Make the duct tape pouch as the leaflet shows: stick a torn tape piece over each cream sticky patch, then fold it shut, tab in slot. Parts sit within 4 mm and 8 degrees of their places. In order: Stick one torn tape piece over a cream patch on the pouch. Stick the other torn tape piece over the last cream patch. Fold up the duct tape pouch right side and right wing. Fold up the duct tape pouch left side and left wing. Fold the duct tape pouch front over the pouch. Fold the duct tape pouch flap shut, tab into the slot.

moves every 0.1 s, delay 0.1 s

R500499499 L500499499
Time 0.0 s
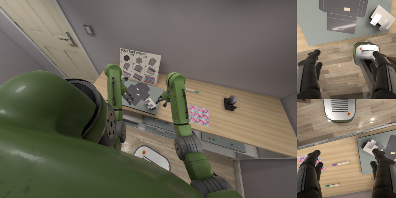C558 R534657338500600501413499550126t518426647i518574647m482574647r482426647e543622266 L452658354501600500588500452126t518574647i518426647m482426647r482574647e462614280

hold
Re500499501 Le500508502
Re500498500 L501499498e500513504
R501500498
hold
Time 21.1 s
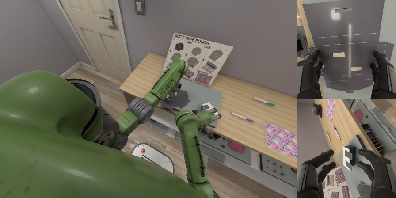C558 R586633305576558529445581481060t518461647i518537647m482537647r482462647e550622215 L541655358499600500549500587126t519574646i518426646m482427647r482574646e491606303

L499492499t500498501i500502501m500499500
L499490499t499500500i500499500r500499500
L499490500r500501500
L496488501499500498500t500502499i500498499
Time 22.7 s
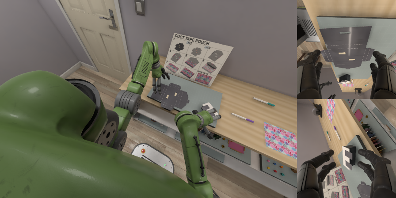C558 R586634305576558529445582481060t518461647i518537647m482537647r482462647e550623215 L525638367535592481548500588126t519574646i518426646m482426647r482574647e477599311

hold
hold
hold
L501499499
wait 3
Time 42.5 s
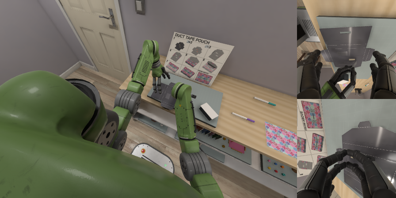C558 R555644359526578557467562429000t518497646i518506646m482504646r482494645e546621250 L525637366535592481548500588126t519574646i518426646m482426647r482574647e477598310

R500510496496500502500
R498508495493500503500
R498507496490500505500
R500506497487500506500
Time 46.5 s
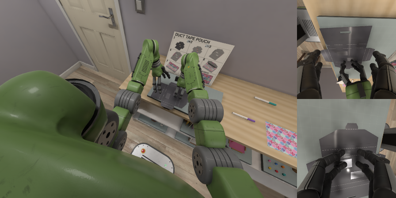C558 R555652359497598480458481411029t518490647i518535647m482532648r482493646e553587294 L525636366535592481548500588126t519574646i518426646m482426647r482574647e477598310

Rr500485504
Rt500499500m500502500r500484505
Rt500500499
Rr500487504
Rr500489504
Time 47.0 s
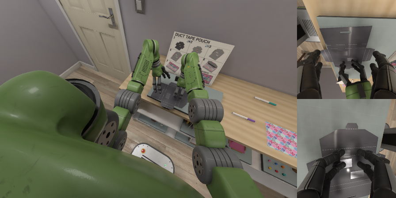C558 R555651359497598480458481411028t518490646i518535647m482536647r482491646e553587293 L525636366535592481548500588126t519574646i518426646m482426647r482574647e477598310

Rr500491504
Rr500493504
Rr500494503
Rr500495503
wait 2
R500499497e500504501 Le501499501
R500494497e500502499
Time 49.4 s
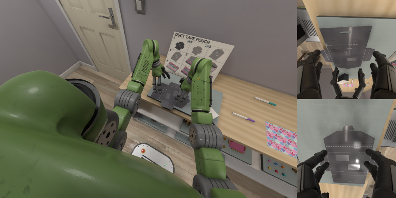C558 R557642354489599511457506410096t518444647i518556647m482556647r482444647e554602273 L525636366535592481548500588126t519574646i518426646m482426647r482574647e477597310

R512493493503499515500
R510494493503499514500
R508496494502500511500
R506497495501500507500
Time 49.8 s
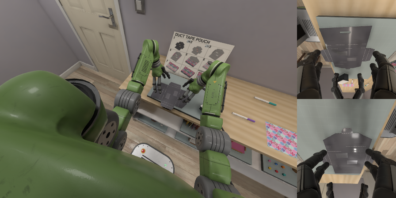C558 R561640351468593516457501410097t518443647i518556647m482557646r482444647e561604269 L525636366535592481548500588126t519574646i518426646m482426647r482574647e477597310

R503497497501499505500
hold
hold
hold
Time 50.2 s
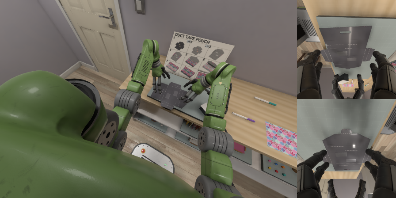C558 R562639351463591517458499409097t518443647i518556647m482557646r482444647e563605269 L525636366535592481548500588126t519574646i518426646m482426647r482574647e477597310

hold
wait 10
R501503499 L500500497t500494500i500506500m500506499r500495499
R501508498 L500501494501499501500t500488500i500512500m500511499r500489499
R500515498500501500500 L501503489503499503500t500488500i500512500m500511499r500489499
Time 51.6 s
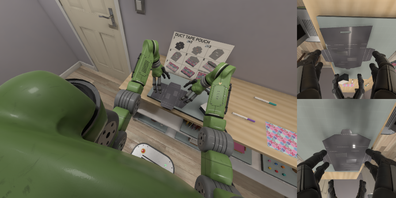C558 R562641350463591516458499409097t518443647i518556647m482557646r482444647e563606268 L525636365534592481547500588120t519568647i518432647m482432647r482568647e477598309

R500519498 L501504485504499504500t500490500i500511500m500511500r500489500
R500518498 L502505482504499505500t500493500i500512500m500512500r500488500
R500516499 L503507480505498506500t500495500i500512500m500513500r500488500
R501513499 L502507479505498506500t500495500i500512500m500512500r500488500
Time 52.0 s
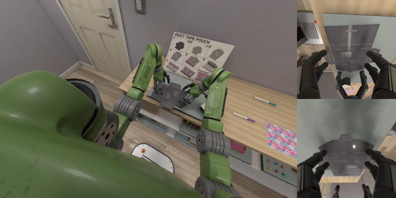C558 R562649350463591517457499410097t518443647i518556647m482557646r482444647e563610267 L526639359528595489545497589094t519557647i518447647m482447647r482554647e477601301

R500509499 L502507479505499506500t500494500i500512496m500512496r500488497
R500505499 L502507480505499506500t500493500i500512492m500512492r500488493
R499506498 L502508480505498507500t500492500i500513486m500513487r500487487
R497506500 L502507480505498507500t500491498i500512488m500512488r500488487
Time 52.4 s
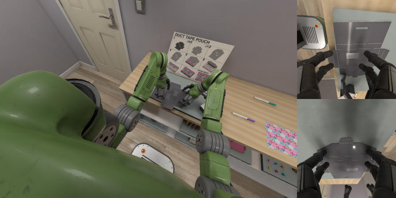C558 R562650351463591516457499410098t518443647i518557646m482557646r482444647e563610268 L526643350519598498543494590070t519549647i518463639m482463639r482538640e476605292

R495506501 L502508480505499506500t500490494i500504493m500504493r500491490
R493506501 L502508480505499506500t500490490i500503496m500503496r500497495
R492506502 L502507481504498506500t500490487i500502498m500503498r500498498
R491506502t500502500 L502506483504498505500t500489492i500500499m500500499r500498500
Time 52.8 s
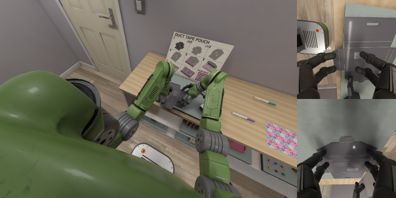C558 R560650352463591516457499410102t518442646i518559646m482557646r482444647e562610269 L527646342510599506541491591050t519536637i518470631m482469631r482530630e474608285

R492506502i500496501 L502506485503499505500t500492500i500507497m500508497r500491498
R496508500 L501504489502500504500t500504503i500501500m500501500r500499500
R499510499t500502501i500495502 L501502493502500502500t500501497
R500511498i500494502 Lt500499494r500504501
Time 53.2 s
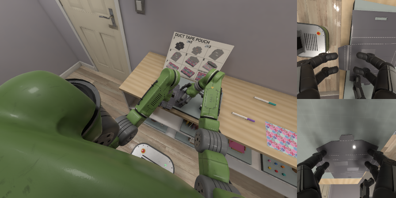C558 R559650353463591517457499410102t518443646i518561646m482557646r482444647e562610270 L528648338504599510541489590045t519533635i518472630m482472630r482526630e473609281

Ri500493502 Lt500496495i500500501m500500501r500501500
Ri500492502 Lt500494498i500511496m500511496r500490496
Rt501502501i500491502 Lt500499500i500500501m500499500r500501501
R499511498 Li500498500m500498500
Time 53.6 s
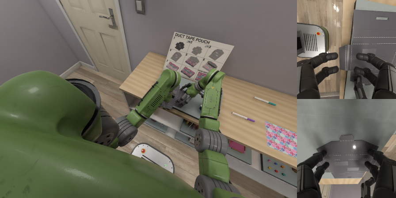C558 R559650353463591517457499410102t518443647i518561646m482557646r482444647e562610270 L528648338504599510541489590034t519527630i518477629m482477629r482523628e473609282

Ri500490502 Li500494502r500506502
Ri500489502
hold
Rt501502500i500488502
hold
Ri500487503
Rt501503500i500486503 L501501501
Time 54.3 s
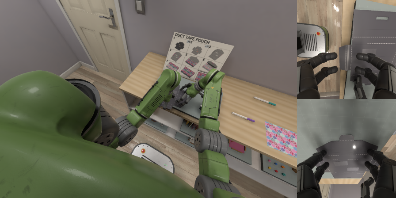C558 R559650353463591517457499410102t518442646i518560646m482557646r482444647e562610270 L528648338504599510541489590042t519529631i518472631m482472630r482528630e473609282

hold
Ri500485503
hold
Rt501504501i500484502
L500502500
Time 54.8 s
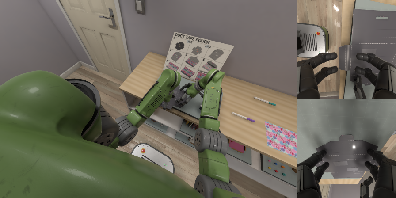C558 R559650353463591516457498410102t518442646i518560646m482557646r482444647e562610270 L528649338504599510541489590042t519529631i518472631m482472630r482528630e473609282

Ri500483502 L501505499
Rt502505501 L502509498500499500500
L503514498
Ri500482502 L502515498
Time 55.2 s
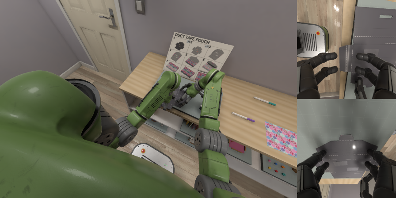C558 R559650353463591516457499410102t519442646i518559646m482557646r482444647e562610270 L529653337504599510540489591042t519529631i518472631m482472630r482528630e473611281

Rt501506501 L501512498
L501509500
Ri500481502 L501509501
L502507503
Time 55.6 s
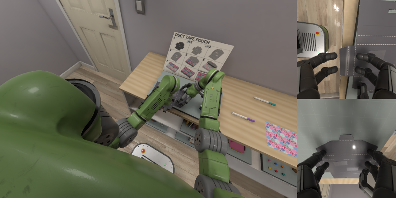C558 R559650353463591516457499410101t519442646i518559646m482557646r482444647e562610270 L529657337504599510540489591042t519529631i518472631m482472630r482528630e473614281

Rt501507501i500480502 L503503506
Re499506496 L503499507e506506507
Ri500479502 L502495505e505504506
L502493503500499500500e504498504
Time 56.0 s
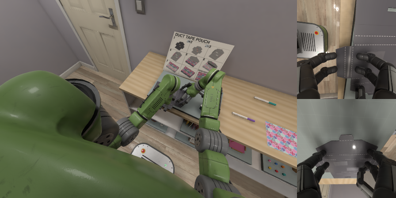C558 R559649353463591516457499410101t519442646i518559646m482557646r482444647e562609270 L530657339504599510540489591043t519529631i518470631m482470631r482529630e474614283

Rt501508501i500478502 L502492503e503495504
Rt500508501 L502493504500500500500i500502499e503497504
Rt500508501i500478502 L502495505i500503499m500503500
L502497504m500504499
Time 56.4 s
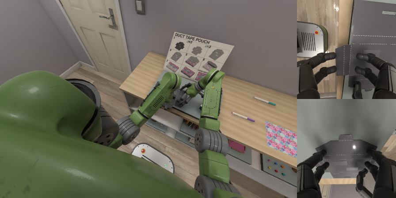C558 R559650353463591516457499410098t519443647i518558646m482557646r482444647e562610270 L531654340504599510540489591044t519529631i518469631m482469631r482529630e476614284

Rt500507502 L502498503i500504499
Ri500479502 Li500504499m500505499
Rt500505501
Li500501500m500501500
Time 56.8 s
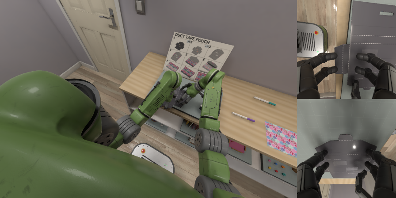C558 R559650353463591517456499410095t518445648i518556647m482557646r482444647e562610270 L531653341504599510540489591041t519529631i518472630m482472630r482529630e476613285

Li500499500m500499500
Rt501503500
Ri500482501
Rt501502500
Ri500484501
hold
Rt500502500i500486501
Rt500501501i500487502
Rt500501500i500488502
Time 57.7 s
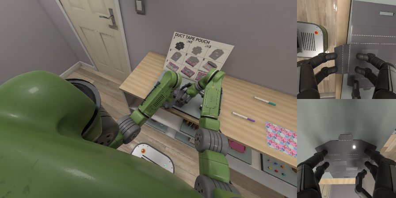C558 R559650353463591516457498410092t518445647i518553647m482557646r482444647e562609270 L531653341504599510540489591041t519529631i518472630m482472630r482529630e476614285

Ri500489502 L498501497503501499500
Rt501500500i500490502 L495500493508502496500
Ri500491502 L495503491512502495500
Rt500499500i500491502 L495507492512501495500
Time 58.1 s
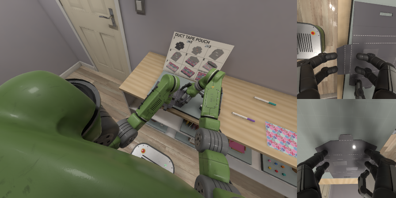C558 R559650353463591516457498410092t518445647i518553647m482557646r482444647e562609270 L529654339508598518541480589041t519529631i518472630m482472630r482529630e473616281

Ri500492502 L498510495510500495500
Rt500499501i500493502 L500511500508500496500
Ri500494502 L502509503505500497500
Rt500498500i500495501 L502504505
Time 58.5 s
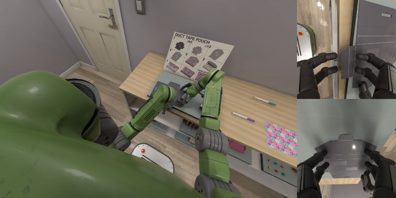C558 R559650353463591516457498410092t518445647i518553647m482557646r482444647e563609270 L529658338515593532539464585041t519529631i518472630m482472630r482529630e464623273

Ri500496502 L502500505499500500500
Ri500497501 L502497503497500502500
Rt500497500i500498502 L502496503495500503500
L502496503493500503500
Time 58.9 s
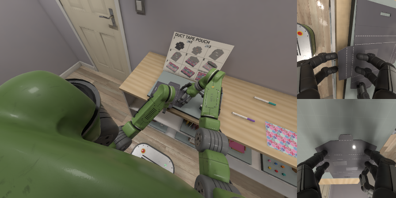C558 R559650353463591516457498410092t518445647i518553647m482557646r482444647e562609270 L530657339513594530540467586041t519529631i518472630m482472630r482529630e466623274

Ri500499501 L502497504492500504500
Rt501497499i500500501 L502497504492500504500
L502497505493500503500
Ri500501501 L502498505495500503500
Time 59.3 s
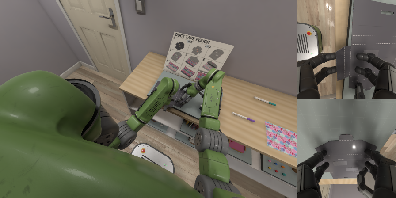C558 R559650353463591516457498410095t519442646i518554647m482557646r482444647e562609270 L530656341508598518541481589041t519529631i518472630m482472630r482529630e473618281

Ri500501501 L502498505496500502500
Ri500502501 L503497504497500501500
Rt500498500 L502498503
Rt500498501i500503501
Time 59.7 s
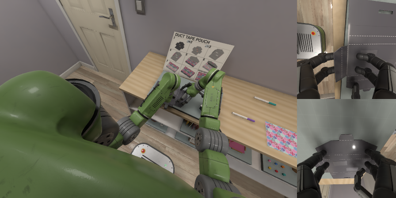C558 R559650353463591516457498410095t519443646i518554647m482557646r482444647e562609270 L531655342506599513542486590041t519529631i518472630m482472630r482529630e476616284

Ri500504501
hold
Rt501498500
Ri500505501
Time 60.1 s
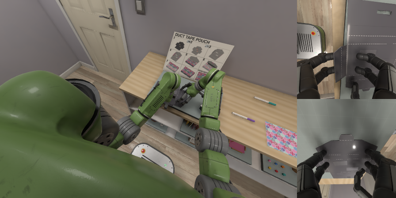C558 R559650353463591516457498410096t519443647i518555647m482557646r482444647e562609270 L531655342506599513542486590041t519529631i518472630m482472630r482529630e476616284

Ri500505500
Rt500499499i500506500
Lt500499500
Ri500506500 L499502497495500503500t500494500i500505500m500505500r500495500
Rt500499500i500507500 L497503492489500506500
L497502491486500506500r500495500
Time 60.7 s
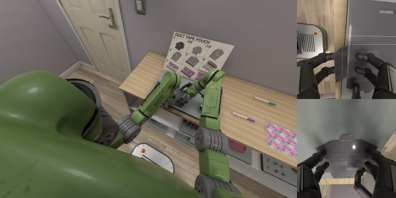C558 R559650353463591516457498410096t518443646i518555647m482557646r482444647e563609270 L531656341503600508542492590036t519526631i518474630m482474630r482527630e476615285

L498501494488500506500t500498500i500505500m500505500r500495500
Ri500508500 L499500497492500504500i500505500m500505500r500495500
Lt500498500r500495500
Rt500499501i500508500 L500501500498500501500t500497500i500505500m500505500r500495500
